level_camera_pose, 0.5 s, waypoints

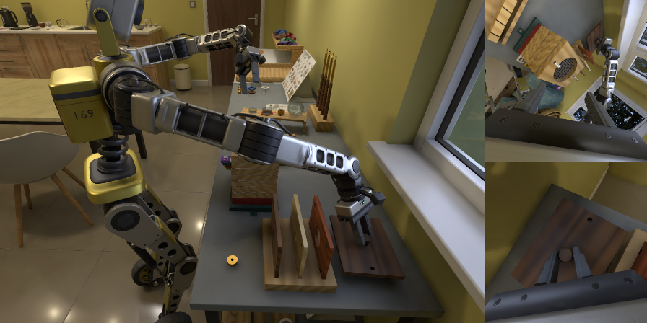R 339 582 505, 32 87 -38, -77 0 -64, 27. L 27 296 948, 12 68 -72, 45 -68 -58, 75. Base. Camera 653, 0 55 84, 100 0 0
R585646376532587462423500436027 L507574487512568428545432442075 B500500500

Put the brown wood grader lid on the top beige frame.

R581613381532587462424500436000
